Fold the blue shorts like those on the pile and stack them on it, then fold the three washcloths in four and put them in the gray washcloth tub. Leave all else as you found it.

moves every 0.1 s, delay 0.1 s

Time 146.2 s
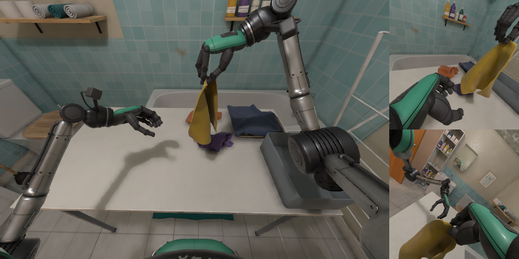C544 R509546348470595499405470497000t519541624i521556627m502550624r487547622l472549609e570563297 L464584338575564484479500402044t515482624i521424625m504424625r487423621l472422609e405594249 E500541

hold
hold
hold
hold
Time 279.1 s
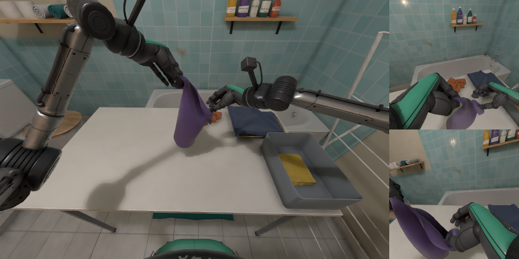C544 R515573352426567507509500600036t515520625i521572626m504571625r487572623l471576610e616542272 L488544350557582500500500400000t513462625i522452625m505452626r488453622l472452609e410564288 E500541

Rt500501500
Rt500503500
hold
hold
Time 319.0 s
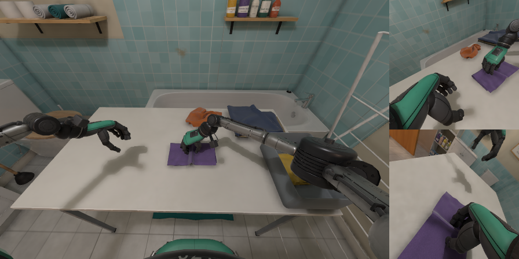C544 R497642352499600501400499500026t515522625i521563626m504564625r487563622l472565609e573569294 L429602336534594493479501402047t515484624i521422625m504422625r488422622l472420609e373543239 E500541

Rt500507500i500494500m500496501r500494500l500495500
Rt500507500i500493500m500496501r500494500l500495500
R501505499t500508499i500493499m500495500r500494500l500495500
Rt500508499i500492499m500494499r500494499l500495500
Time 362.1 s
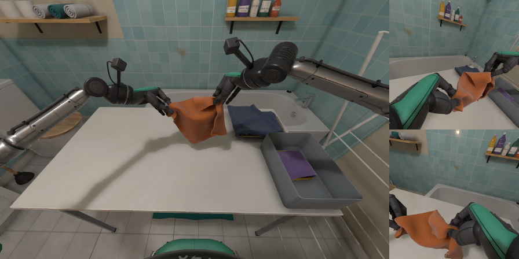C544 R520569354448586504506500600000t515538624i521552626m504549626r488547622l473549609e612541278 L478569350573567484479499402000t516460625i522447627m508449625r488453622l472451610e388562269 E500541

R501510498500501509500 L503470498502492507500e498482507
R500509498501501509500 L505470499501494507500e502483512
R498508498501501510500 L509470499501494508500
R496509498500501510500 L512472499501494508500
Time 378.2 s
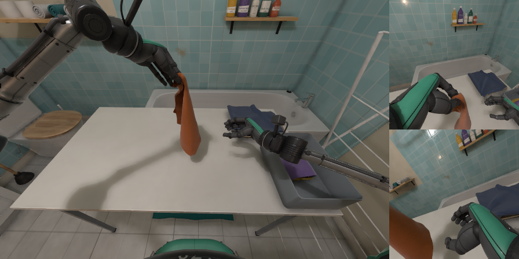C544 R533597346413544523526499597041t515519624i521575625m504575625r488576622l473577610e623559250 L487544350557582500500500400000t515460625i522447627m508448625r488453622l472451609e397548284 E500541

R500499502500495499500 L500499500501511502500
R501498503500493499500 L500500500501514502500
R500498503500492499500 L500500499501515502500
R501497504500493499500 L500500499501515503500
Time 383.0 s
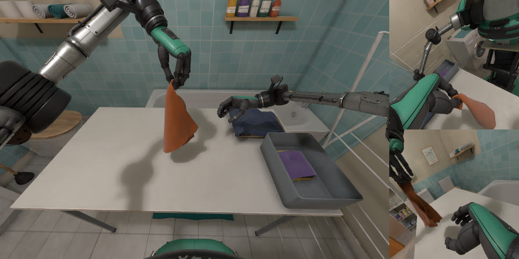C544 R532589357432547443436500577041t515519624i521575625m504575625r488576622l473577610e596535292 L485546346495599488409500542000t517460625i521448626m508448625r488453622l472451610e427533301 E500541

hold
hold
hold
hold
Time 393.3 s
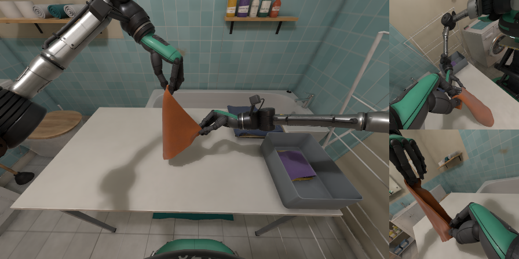C544 R507590339417541463459500591000t514540624i522551626m504548626r488547622l473549610e608534282 L481549343499599488401500512000t516460625i522448626m508448625r488453622l472451610e414538297 E500541

R506495495501512498500 L495504496500487499500
R506495495501512497500 L495504496500487499500
R506495495501512496500 L495504496500487500500
R506495496500511495500 L495504497500487500500
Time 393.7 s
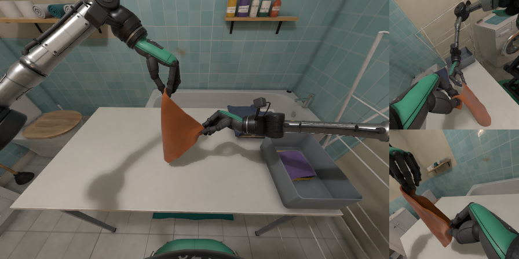C544 R510588337413544478476500597000t514540624i522551626m504548626r488547622l473549610e615534275 L479551342502599488400501493000t516459625i522448626m508448625r488453622l472451609e406540293 E500541

R506495496500511495500 L495505496499487500500
R505495496501511495500 L495505496499487500500
R505495495501511495500 L495505496500487500500
R505494495500510495500 L495505496500488500500
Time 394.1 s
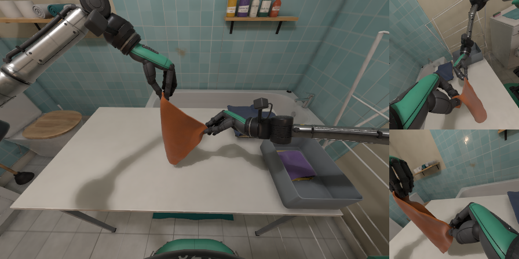C544 R512586336414551493493501600000t514541624i522551626m504548626r488547622l473549610e618532269 L477553340504599487404500473000t516459625i522448626m508448625r488453622l472451609e400541288 E500541

R505494495500511495500 L496505496500488500500
R505494496500510495500 L496505496500487500500
R504494497500506493500 L496506496500487500500
R503494497500501490500e500488500 L497506496500487500500
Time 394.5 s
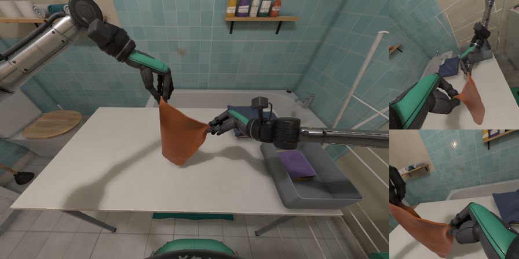C544 R515584335418558506508501600000t514541624i522551626m504548626r488547622l473549610e620531266 L475555339506599489410501456000t516459625i522448626m508449625r488453622l472451610e395542284 E500541

R502493497500498488500e498486500 L497506496500487500500
R502493497499497488500e498486501 L497505496500487500500
R503493497499497488500e496487502 L497506496500487500500
R503493497499497488500e498490501 L497506496500487500500
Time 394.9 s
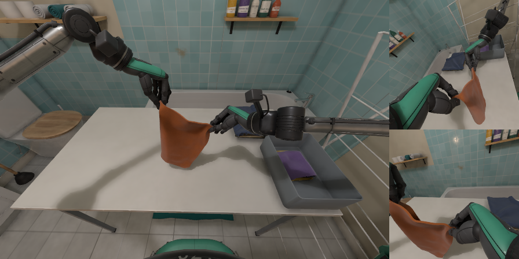C544 R516581334431572503505500600000t514541624i522551626m504548626r488547622l473549610e619524266 L474559337509599490422501437000t516459624i522448626m508449625r488453622l472451610e390543278 E500541

R502493498500497488500e497493503 L497506496500487500500
R501493498500497489500e495494505 L498506495500487500500
R502492497500497489500e495491504 L498506495500487500500
R502492497500497488500 L497506496500487500500
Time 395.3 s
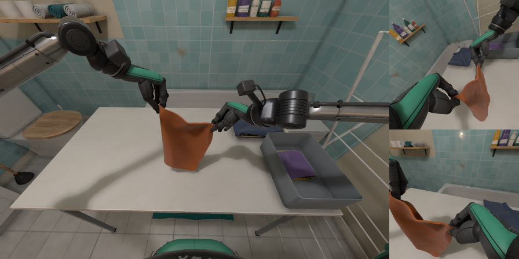C544 R518579333442581501501500600000t514541624i522551626m504548626r488547622l473549610e618522267 L473561335511599492434501425000t516459624i522448626m508449625r488453622l472451609e387542275 E500541

R502493498500495488500 L497506496500488500500
R501493498501494489500 L498507496500488501500
R502493498501493490500 L498507496500487501500
R502493498501493489500 L498506496500487500500
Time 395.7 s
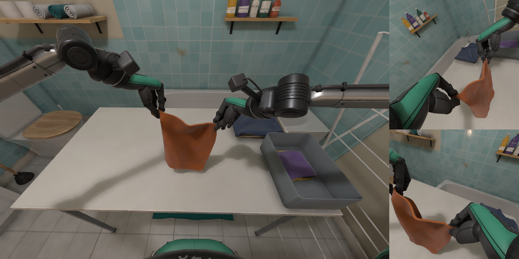C544 R519576332456590498493499600000t514541624i522551626m504548626r488547622l473549610e616517269 L472564334512599494449501414000t516459624i522448626m508449625r488453622l472451610e386542272 E500541

R502493498501493489500 L498506495499488500500
R501493498502493489500 L498506495499488500500
R501493498502493489500 L498506496500487500500
R500493498501493490500 L499506496500488500500
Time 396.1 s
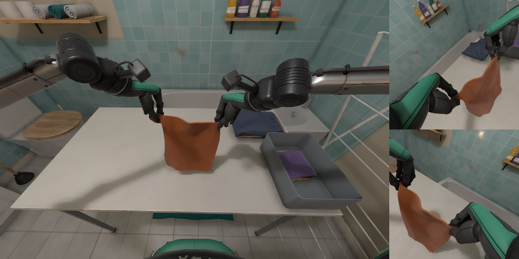C544 R520574331472596496482499598000t514542624i522551626m504548626r488547622l473549610e614513270 L471567332513599495466500406000t516459624i522448626m508449625r488453622l472451609e385542271 E500541

R501494498501494492500 L499505497500490501500
R501496498501496494500 L500504498500493501500
R500498499500498496500 L500502499500496500500
L500500499
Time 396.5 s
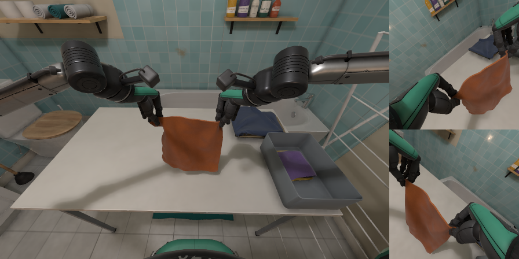C544 R521572330482598496475500597000t514542624i522551626m504548626r488547622l473549610e612509271 L471569331513599497479500402000t516459624i522448626m508449625r488453622l472451609e385543271 E500541

R500499500
hold
hold
hold
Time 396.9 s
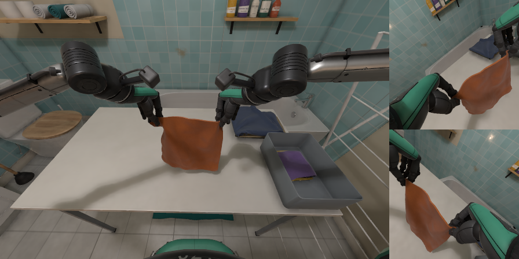C544 R521572330483598495474500597000t514542624i522551626m504548626r488547622l473549610e611509271 L471569331513599497479500402000t516459624i522448626m508449625r488453622l472451609e385543271 E500541

hold
hold
hold
hold
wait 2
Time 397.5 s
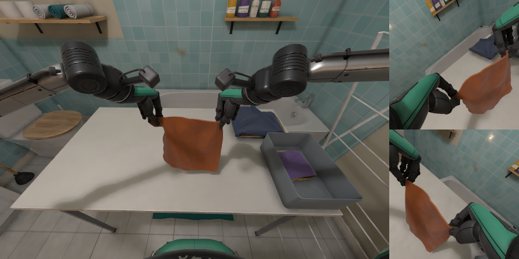C544 R521572330483598495474500597000t514542624i522551626m504548626r488547622l473549610e611509271 L471569331513599497479500402000t516459624i522448626m508449625r488453622l472451609e385543271 E500541

hold
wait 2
R501501500e501498498 L500501500500500502500
R501502500e501498498 L499502499501501504500e501496502
R502502499500500501500e502501498 L499503499502502506500
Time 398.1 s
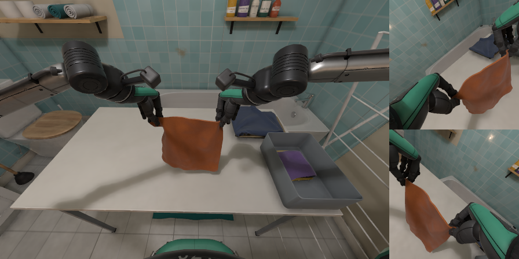C544 R521572330483598495475500597000t514542624i522551626m504548626r488547622l473549610e611508271 L471569331512599497479500402000t516459624i522448626m508449625r488453622l472451609e385543272 E500541

R502502499 L499503499502502507500
R502503499500500501500 L500503499502502508500
R502504500 L499504499502502508500
R503504500500499501500 L499504499502502508500
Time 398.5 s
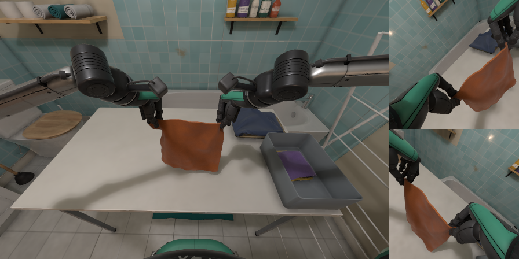C544 R522573330482598495474500597000t514542624i522551626m504548626r488547622l473549610e612509270 L470571331501600500476501403000t516459624i522448626m508449625r488453622l472451609e386542274 E500541

R503504500 L499504499502502508500
R503503499500500501500 L500503498502503508500
R502503499 L499503498502503508500
R502502499500500501500 L499503499502502507500
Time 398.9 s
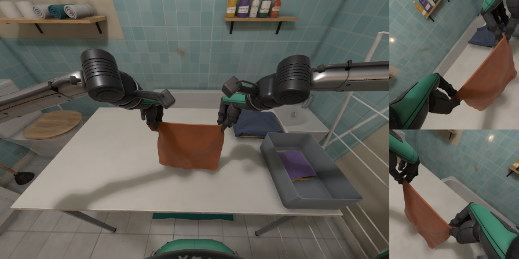C544 R523575330480598495474500597000t514542624i522551626m504548626r488547622l473549610e613511269 L469573330489599503472500404000t516459624i522448626m508449625r488453622l472451609e388542276 E500541

R501502500 L499503500502501505500
hold
hold
hold
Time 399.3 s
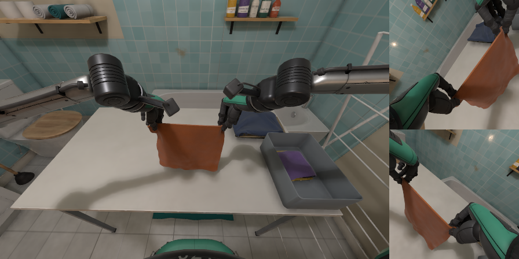C544 R523576330480598495474500596000t514542624i522551626m504548626r488547622l473549610e614512269 L468574330483598505471500404000t516459624i522448626m508449625r488453622l472451609e389542278 E500541

hold
hold
hold
hold
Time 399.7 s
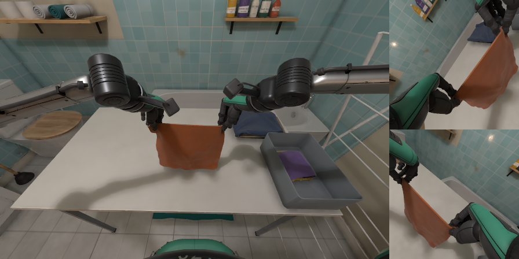C544 R523576330480598495474500597000t514542624i522551626m504548626r488547622l473549610e614512269 L468574330483598505471500404000t516459624i522448626m508449625r488453622l472451609e389542278 E500541

hold
hold
hold
hold
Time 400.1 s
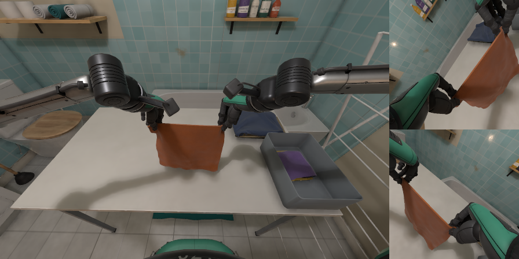C544 R523576330480598495474500597000t514542624i522551626m504548626r488547622l473549610e614512269 L468574330483598505471500404000t516459624i522448626m508449625r488453622l472451610e389542278 E500541

hold
hold
hold
hold
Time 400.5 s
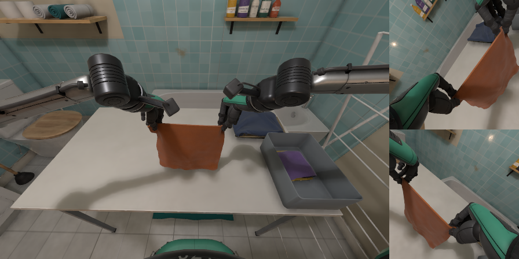C544 R523576330480598495474500597000t514542624i522551626m504548626r488547622l473549610e614512269 L468574330483598505471500404000t516459624i522448626m508449625r488453622l472451610e389542278 E500541

hold
hold
hold
R500503501 L500503501
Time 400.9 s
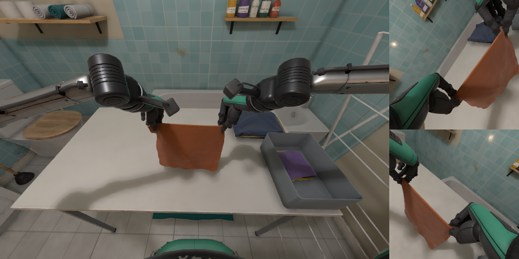C544 R523576330480598495474500597000t514542624i522551626m504548626r488547622l473549610e614512269 L468574330483598505471500404000t516459624i522448626m508449625r488453622l472451609e389542278 E500541

R500507503 L500507502
R500512505 L501512505
R500514508 L501514508
R500514510 L500514510
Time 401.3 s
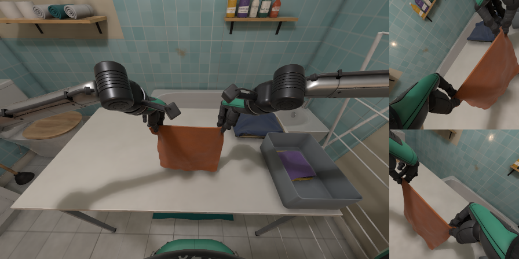C544 R523581332480598495474500597000t514542624i522551626m504548626r488547622l473549610e613513271 L469578333483598505471500404000t516459624i522448626m508449625r488453622l472451609e390544278 E500541

R500513511 L500513511
R500511513500501500500 L500512512
R500510514e494499508 L500511513500500500500
R500510515 L500511514
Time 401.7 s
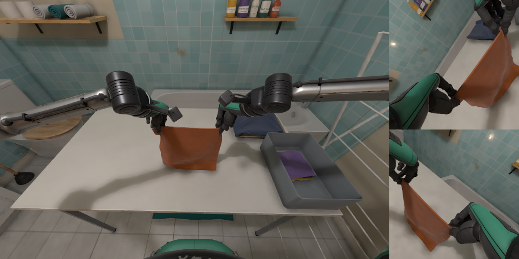C544 R523585336480598495474500597000t514542624i522551626m504548626r488547622l473549610e611514274 L469583337483598505471500404000t516459624i522448626m508449625r488453622l472451609e391545279 E500541

R500510515 L500511515
R500510515 L500511515
R500510514 L500511514
R500511513e497512508 L500511513
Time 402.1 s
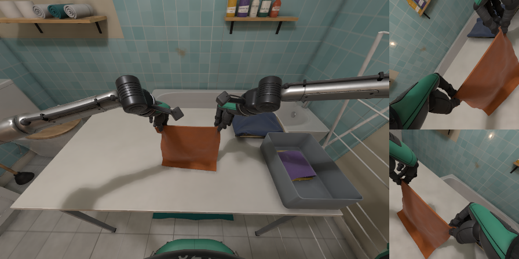C544 R523590343480598494474500597000t514542624i522551626m504548626r488547622l473549610e608515278 L469588343483598505471499404000t516459624i522448626m508449625r488453622l472451609e393547280 E500541

R500511513e497514508 L501511513e504501504
R501511514 L501511514
R500511514 L500511514
R500512513 L500512513
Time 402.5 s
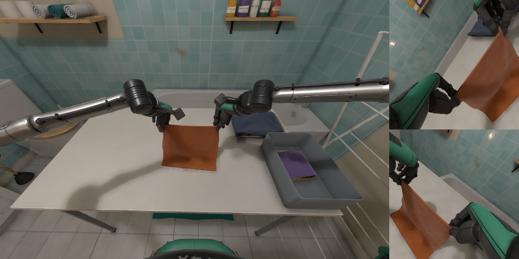C544 R523596349480598495475500597000t514542624i522551626m504548626r488547622l473549610e606520283 L469593350483598505471499404000t516459624i522448626m508449625r488453622l472451609e395549282 E500541

R500512513 L500512513
R500511514 L500511513
R500511514 L500511513
R500511513 L500512513
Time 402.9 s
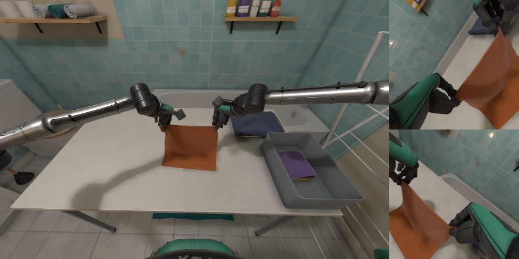C544 R523600355480598495475500597000t514542624i522551626m504548626r488547622l473549610e603522285 L469598355483598505471500404000t516459624i522448626m508449625r488453622l472451610e397551284 E500541

R500512513 L500513513
R500512513 L500512513
R499512513e489504509 L500512513
R500512513 L500513513
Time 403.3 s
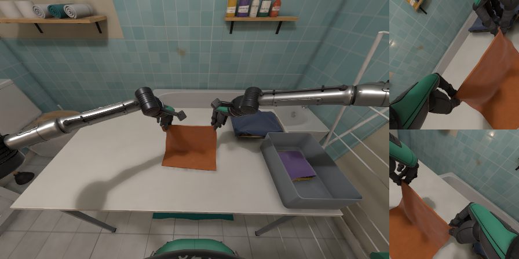C544 R523606361480598495474500597000t514542624i522551626m504548626r488547622l473549610e599525290 L469604362483598504471499404000t516459624i522448626m508449625r488453622l472451609e401553286 E500541

R500512514 L500512513
R501512514500500500500 L500512513
R500509514 L501509514
R500508515 L500508515
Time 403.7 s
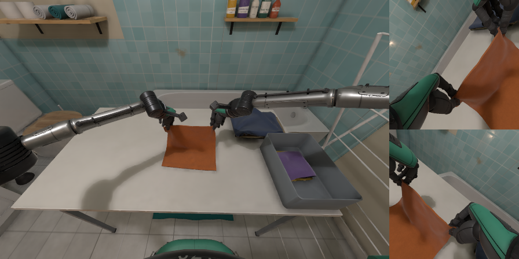C545 R524611363480598494473500596000t514542624i522551626m504548626r488547622l473549610e597527289 L470609363483598504472499404000t516459624i522448626m508449625r488453622l472451609e405555283 E500541

R500507515 L500507515
R500506516 L500506516
R500505516 L500505516
R500503514 L500503514
